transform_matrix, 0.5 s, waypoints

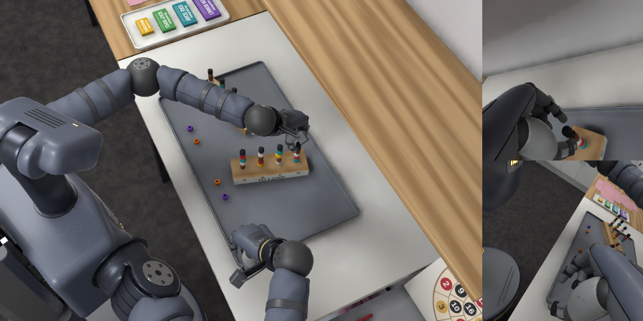R 275 -259 198, -18 8 -98, 25 97 4, 13, tips 15 27 124, 15 67 125, 6 43 74, -10 40 66, -22 39 60. L 629 -108 124, 7 -18 -98, -98 -18 -4, 14, tips 15 -26 125, 15 -67 126, 7 -43 68, -10 -42 61, -22 -40 55. Camera -8 -575 1301, 35 38 -85, 73 -68 -1
right matrix: -0.951 0.253 -0.176 0.275 0.242 0.967 0.082 -0.259 0.191 0.035 -0.981 0.198; gripper: 0.013; thumb: 0.015 0.027 0.124; index: 0.015 0.067 0.125; middle: 0.006 0.043 0.074; ring: -0.010 0.040 0.066; little: -0.022 0.039 0.060
left matrix: 0.172 -0.983 0.069 0.629 -0.967 -0.182 -0.181 -0.108 0.190 -0.036 -0.981 0.124; gripper: 0.014; thumb: 0.015 -0.026 0.125; index: 0.015 -0.067 0.126; middle: 0.007 -0.043 0.068; ring: -0.010 -0.042 0.061; little: -0.022 -0.040 0.055

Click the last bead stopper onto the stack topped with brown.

right matrix: -0.952 0.251 -0.175 0.275 0.240 0.967 0.083 -0.259 0.190 0.037 -0.981 0.198; middle: 0.006 0.044 0.075; little: -0.021 0.039 0.060
left matrix: 0.172 -0.983 0.069 0.593 -0.967 -0.182 -0.181 -0.114 0.190 -0.036 -0.981 0.174; gripper: 0.044; thumb: 0.015 -0.003 0.125; index: 0.015 -0.091 0.126; middle: 0.006 -0.043 0.073; ring: -0.010 -0.041 0.064; little: -0.021 -0.039 0.058
